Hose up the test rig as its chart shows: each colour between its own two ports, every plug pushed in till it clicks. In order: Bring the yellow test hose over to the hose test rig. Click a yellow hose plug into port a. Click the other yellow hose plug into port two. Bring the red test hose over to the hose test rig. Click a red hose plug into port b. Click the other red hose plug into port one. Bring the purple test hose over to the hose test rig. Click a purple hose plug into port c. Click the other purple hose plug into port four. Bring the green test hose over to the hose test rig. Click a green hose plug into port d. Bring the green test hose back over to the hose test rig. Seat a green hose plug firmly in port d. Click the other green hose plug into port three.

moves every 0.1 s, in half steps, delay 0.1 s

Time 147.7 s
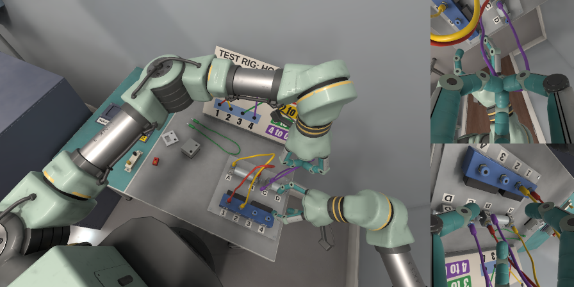C562 R565645277453586520421448533065t500460647i535520646m465520646e598603195 L564605295531594487538501592000t500508634i505497632m492495634e481571321

R497498501
hold
hold
hold
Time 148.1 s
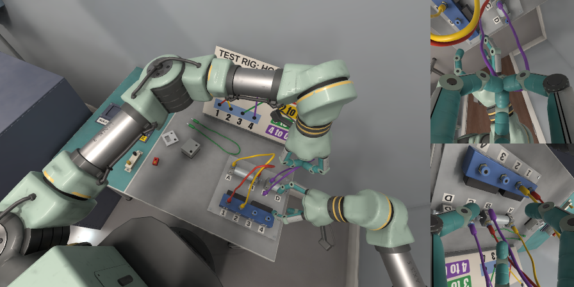C562 R565645277452586520421448533065t500460647i535520646m465520646e598603195 L564605295531594487538500592000t500508634i505497632m492495634e481571321

hold
hold
hold
hold
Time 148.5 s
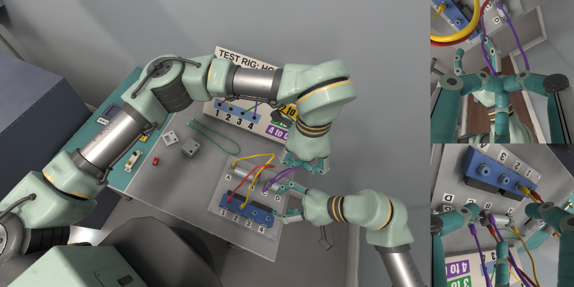C562 R565645277452586520421448533065t500460647i535520646m465520646e598603195 L564605295531594487538500592000t500508634i505497632m492495634e481571321

R497496501
hold
hold
hold
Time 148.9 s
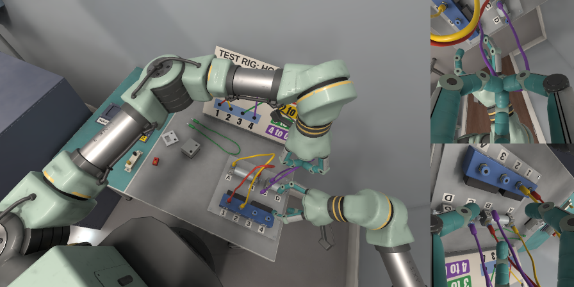C562 R565645277452586520421448533065t500460647i535520646m465520646e598603195 L564605295531594487538500592000t500508634i505497632m492495634e481571321

hold
hold
hold
hold
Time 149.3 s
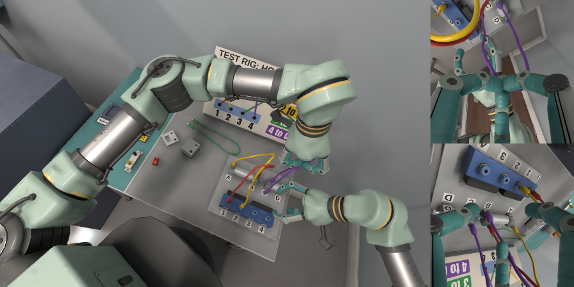C562 R565645277452586520421448533065t500460647i535520646m465520646e598603195 L564605295531594487538501592000t500508634i505497632m492495634e481571321

hold
hold
hold
hold
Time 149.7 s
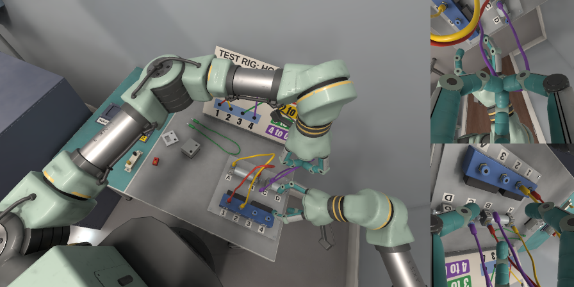C562 R565645277452586520421448533065t500460647i535520646m465520646e598603195 L564605295531594487538500592000t500508634i505497632m492495634e481571321

hold
hold
hold
hold
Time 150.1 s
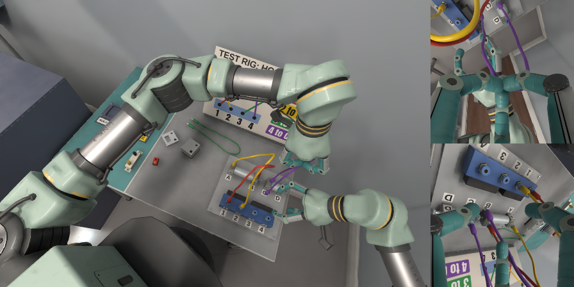C562 R565645277452586520421448533065t500460647i535520646m465520646e598603195 L564605295531594487538500592000t500508634i505497632m492495634e481571321

hold
hold
hold
hold
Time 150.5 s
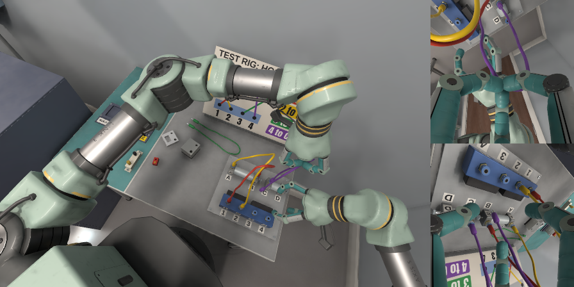C562 R565645277452586520421448533065t500460647i535520646m465520646e598603195 L564605295531594487538500592000t500508634i505497632m492495634e481571321

hold
hold
hold
hold
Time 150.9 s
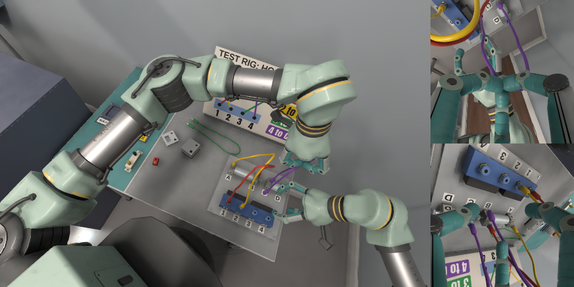C562 R565645277452586520421448533065t500460647i535520646m465520646e598603195 L564605295531594487538500592000t500508634i505497632m492495634e481571321

hold
hold
hold
hold
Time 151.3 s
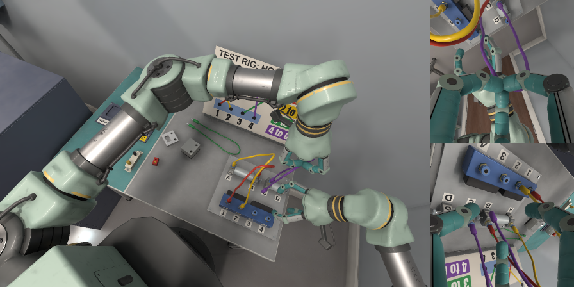C562 R565645277452586520421448533065t500460647i535520646m465520646e598603195 L564605295531594487538500592000t500508634i505497632m492495634e481571321

hold
hold
hold
hold
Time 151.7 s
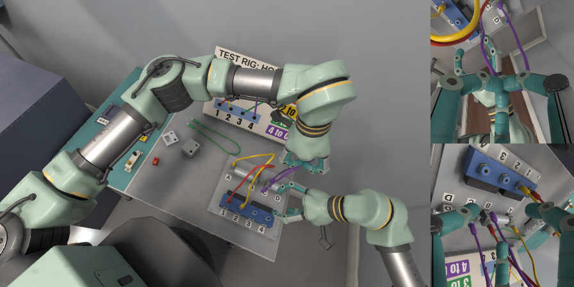C562 R565645277452586520421448533065t500460647i535520646m465520646e598603195 L564605295531594487538500592000t500508634i505497632m492495634e481571321

hold
hold
hold
hold
